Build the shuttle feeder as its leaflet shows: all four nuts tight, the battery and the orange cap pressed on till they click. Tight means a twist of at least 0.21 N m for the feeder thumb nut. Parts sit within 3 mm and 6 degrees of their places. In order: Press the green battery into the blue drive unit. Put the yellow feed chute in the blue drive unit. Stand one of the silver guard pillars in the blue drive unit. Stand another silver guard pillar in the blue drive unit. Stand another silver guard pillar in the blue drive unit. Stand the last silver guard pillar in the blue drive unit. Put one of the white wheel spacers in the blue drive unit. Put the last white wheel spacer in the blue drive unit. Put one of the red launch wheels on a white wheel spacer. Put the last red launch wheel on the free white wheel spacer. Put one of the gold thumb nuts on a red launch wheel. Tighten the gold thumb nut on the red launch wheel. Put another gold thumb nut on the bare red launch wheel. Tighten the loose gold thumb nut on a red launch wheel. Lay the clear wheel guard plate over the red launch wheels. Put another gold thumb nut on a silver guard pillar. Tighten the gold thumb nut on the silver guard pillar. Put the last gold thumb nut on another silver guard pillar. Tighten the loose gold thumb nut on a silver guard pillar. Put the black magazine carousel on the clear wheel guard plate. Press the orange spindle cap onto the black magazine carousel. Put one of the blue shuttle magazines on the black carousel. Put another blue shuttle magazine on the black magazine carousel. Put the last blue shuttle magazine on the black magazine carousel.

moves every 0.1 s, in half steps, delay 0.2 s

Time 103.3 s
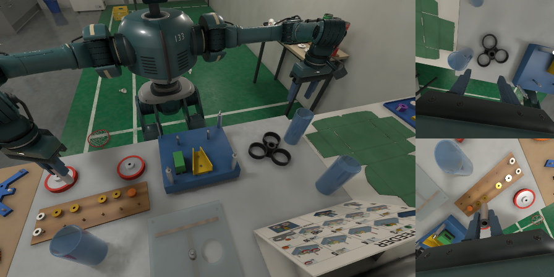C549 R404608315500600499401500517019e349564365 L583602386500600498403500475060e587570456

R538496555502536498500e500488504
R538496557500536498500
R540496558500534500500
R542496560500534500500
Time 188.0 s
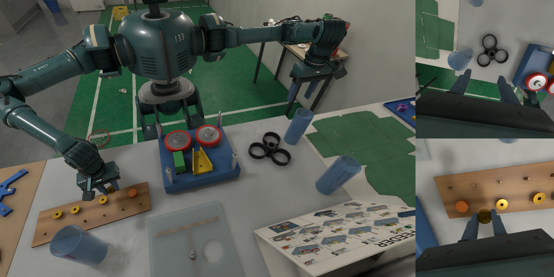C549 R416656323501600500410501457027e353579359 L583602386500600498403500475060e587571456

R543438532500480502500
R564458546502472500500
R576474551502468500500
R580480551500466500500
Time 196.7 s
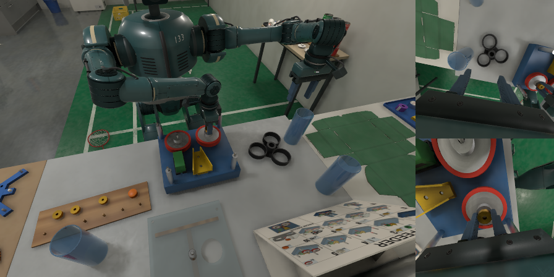C549 R503641384499600500484500599027e437569352 L583601386501600498403500475060e587571456

R502506496500572500500e502490502
R502506496498560500500
R502508496498544500500
R502508496500528500500
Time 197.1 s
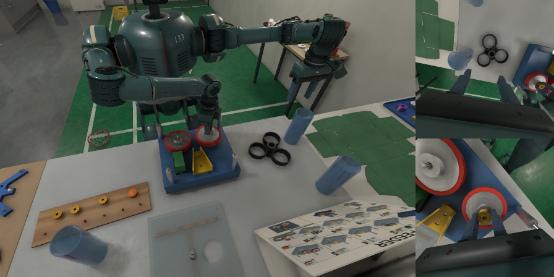C549 R503641384499600500536500593027e438568352 L583601386501600498403500475060e587571456

R500508496500516500500
hold
hold
R500508496498526500500
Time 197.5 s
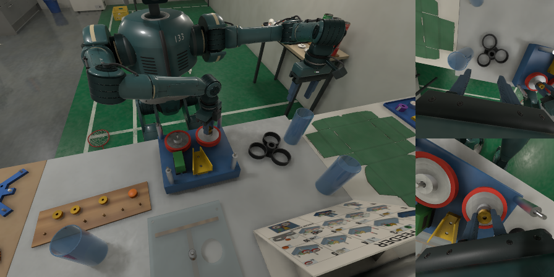C549 R503641384499600500556500583027e438567353 L583601386501600498403500475060e587571456

R500508496498550500500
R500508496500560500500
R500508496500560500500
R500508496498562500500
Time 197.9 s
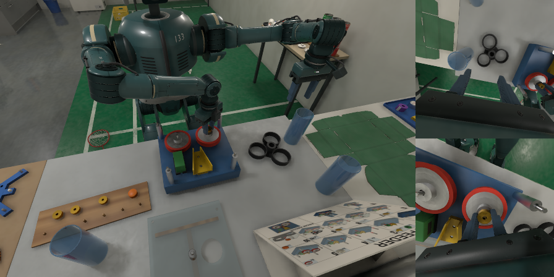C549 R503641384499600500570500572027e438566353 L583601386501600498403500475060e587571456

R500508496498560500500
R500508496500550500500
R500508496500536500500
R500508496498522500500
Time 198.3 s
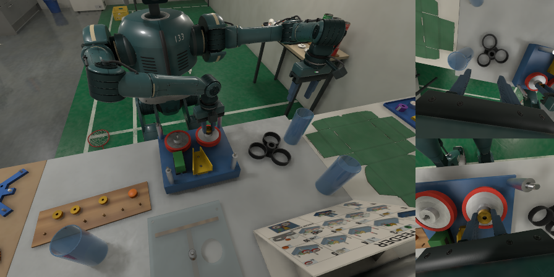C549 R502641384499600500593500536027e438565353 L583601386501600498403500475060e587571456

R500508496498514500500
hold
hold
R500508496500530500500
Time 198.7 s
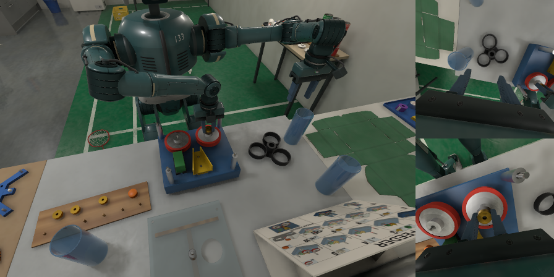C549 R502641384500600500598500519027e438565353 L583601386501600498403500475060e587571456

R500508496500560500500
R500508496500574500500
R500508496500576500500
R500508498500576500500
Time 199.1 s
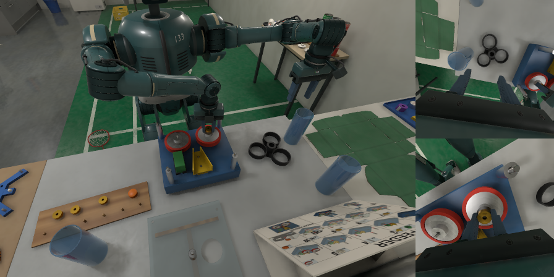C549 R502641384500600501600500497027e438564353 L583601386501600498403500475060e587571456

R500508498500572500500
R500508498500560500500
R500508498500546500500
R498508498500528500500
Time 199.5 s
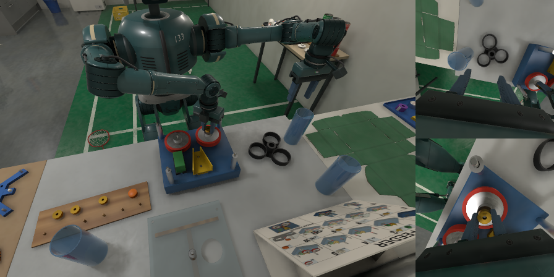C549 R502641384500600501585500447027e438562354 L583601386501600498403500475060e587571456

R498508498500516500500
hold
hold
R498508498500500502515
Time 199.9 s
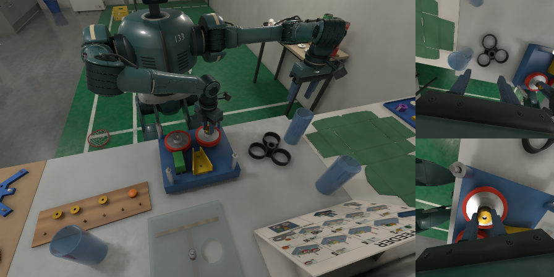C549 R502641384500600501571500429027e438561354 L583601386500600498403500475060e587571456

hold
hold
R500500500
R500500500500494498500
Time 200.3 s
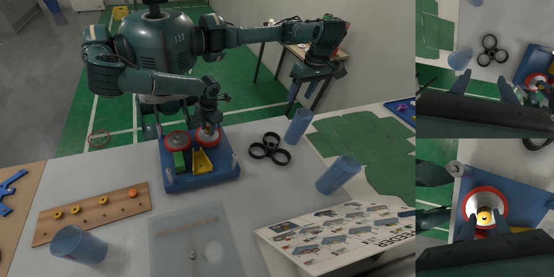C549 R502642384499600501570501429042e438562354 L583602386500600498403500475060e587571456

R502500500500458498500
R502498500500418500500
R500498500500398500500
R500500502500394500500
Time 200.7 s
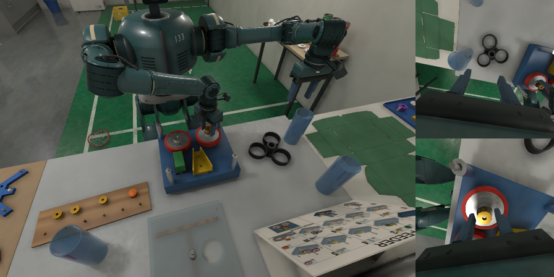C549 R502642384500600501578500438042e438562354 L583601386500600498403500475060e587571456

R500500502500392500500
R502500500500392500500
R500500500500394500500
R500500502500394500500e500502500
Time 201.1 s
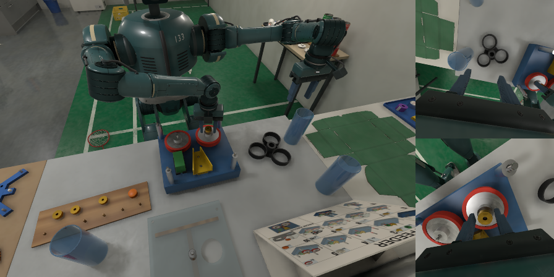C549 R502642384500600501600500498042e438565353 L583601386500600498403500475060e587571456

R500500502500394500500
R500500500500392500500
R502498498500392498500
R500500500500394498500
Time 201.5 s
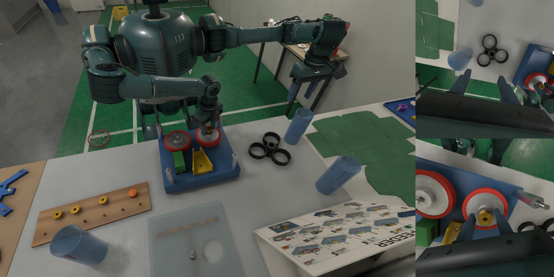C549 R502642384499600500566501575042e438567353 L583602386500600498403500475060e587571456

R500500500500394500500
R502500500500392500500
R502500498500392500500
R500500500500394500500
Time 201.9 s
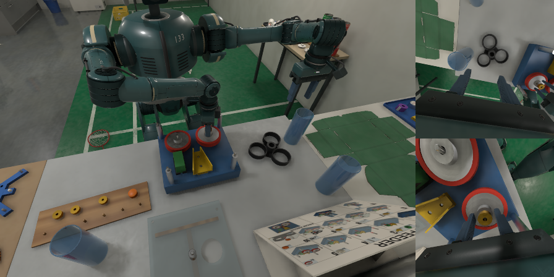C549 R502642384500600500504500600042e437569352 L583601386500600498403500475060e587571456

R500500500500394500500
R500500502500392500500
R500500500500392500500
R500500500500394500500
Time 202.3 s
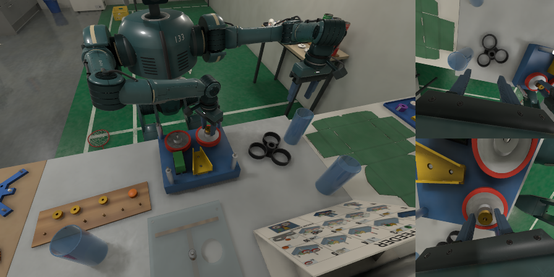C549 R503642383500600500426500567042e437571352 L583602386500600498403500475060e587571456

R500500500500394500500
R500500500500394500500
R500500500500392500500e500498500
R500500502500392500500
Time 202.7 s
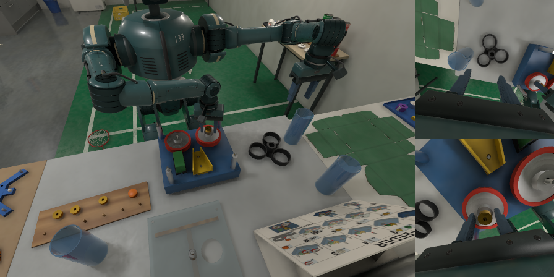C549 R503642384500600500400500496042e437572351 L583602386500600498403500475060e587571456

R500500502500394500500
R500502500500394500500
R500500498500394500500
R500500498500396500500
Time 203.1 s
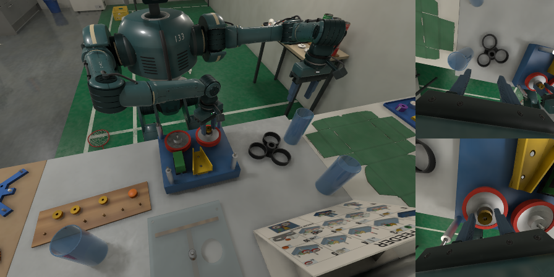C549 R503642384501600500432501427042e437573351 L583602386500600498403500475060e587571456

R500500500500414500500
R500500500500436500500
R500500500500460500500
R500500500500480500500
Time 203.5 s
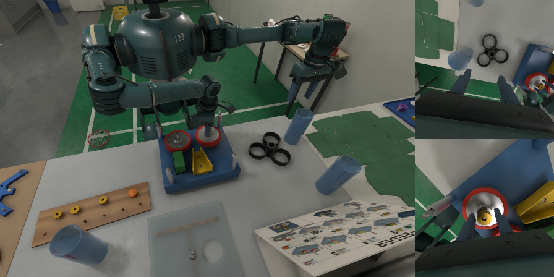C549 R503642384501600501496501400042e436574351 L583602386500600498403500475060e587571456

R500500500500492500500
hold
hold
R500500500500500500494
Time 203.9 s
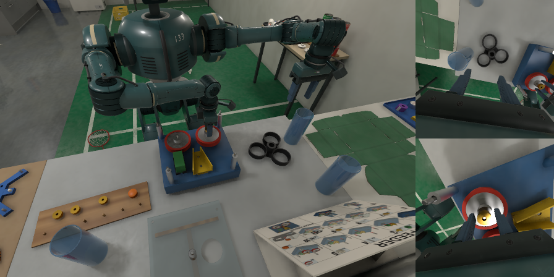C549 R503642384500600501516501401042e436574351 L583602386500600498403500475060e587571456

hold
R500500500500500500494
hold
R500500500500500500494
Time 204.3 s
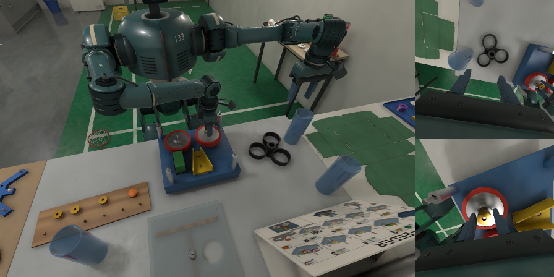C549 R503642384500600501516501401036e436574351 L583602386500600498403500475060e587571456

hold
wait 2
R500500500498500500494
hold
hold
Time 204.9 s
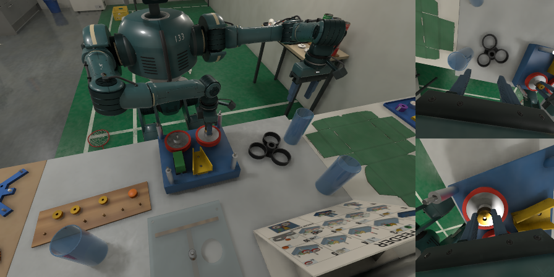C549 R503642384500600501516501401029e436574351 L583602386500600498403500475060e587571456

R500500500500536500500
R500500500500574500500
R500500500500590500500
R500500500500588500500
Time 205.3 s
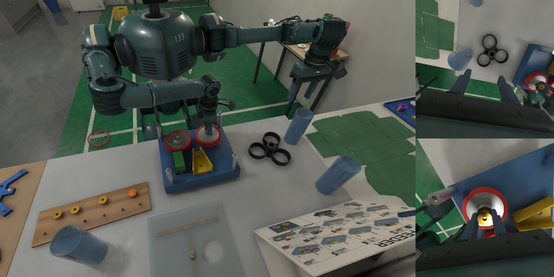C549 R503642384500600500514500401028e436574351 L583602386500600498403500475060e587571456

R500502500500590500500
R500502500500590500500
R500502500500590500500e502490502
R500502500500590500500
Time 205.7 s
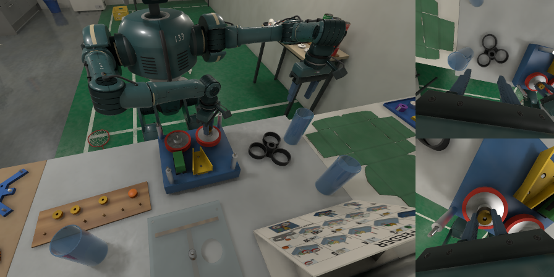C549 R503642384501600500445500416028e436574351 L583602386500600498403500475060e587571456

R500502500500590500500
R500502500500586500500
R500502500500572500500
R500502500500554500500
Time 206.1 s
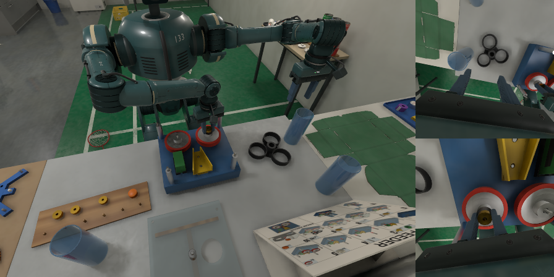C549 R503642384501600500406500466028e437572351 L583602386500600498403500475060e587571456

R500502500500532500500
R500502498500518500500
hold
hold
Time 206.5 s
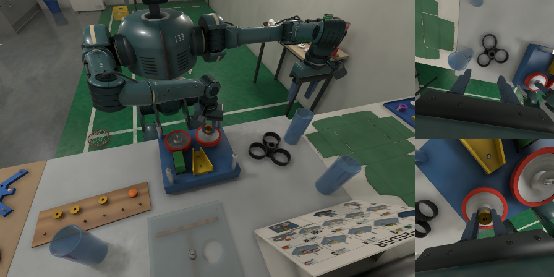C549 R503642384500600500400500505028e437572351 L583602386500600498403500475060e587571456

R502502500500536500500
R502502500500572500500
R502502500500586500500
R500502500500588500500
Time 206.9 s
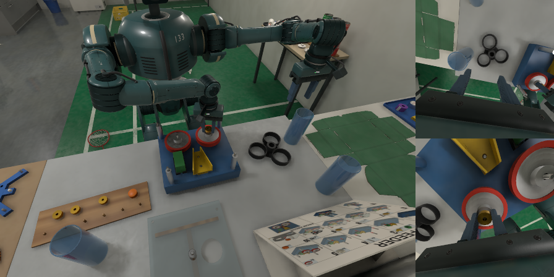C549 R503642384500600500402500519028e437572351 L583601386501600498403500475060e587571456

R500502500500588500500
R502502500500588500500
R502502500500588500500
R502502500500590500500
